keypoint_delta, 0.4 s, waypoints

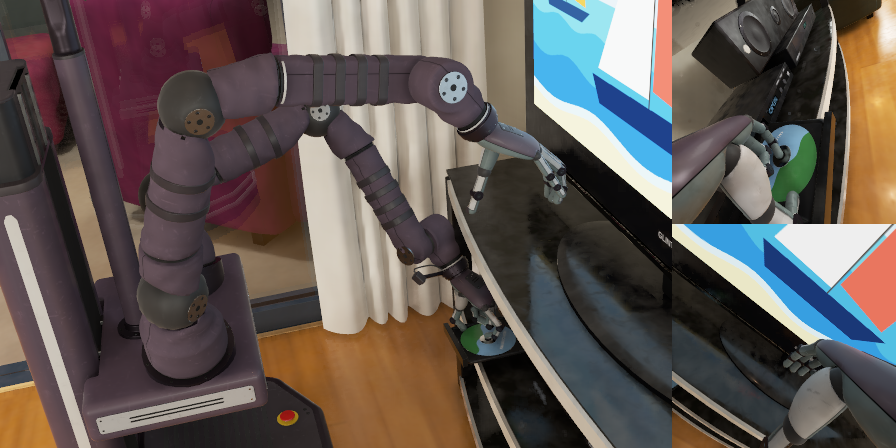R 208 673 1273, 0 100 0, 98 0 19, 114, tips 15 -24 137, 21 109 141, 4 109 141, -13 110 136, -28 111 118. L 176 1176 1599, -1 100 -1, -78 0 63, 29, tips 15 -10 124, 15 -72 123, 7 -36 71, -9 -34 63, -23 -33 56. Camera 1534, -6 47 88, 99 12 0

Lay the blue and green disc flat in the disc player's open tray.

R500500500500500501500500501 L500499501496500502503500496t500503504i500499501m500500500r500501501l500500500
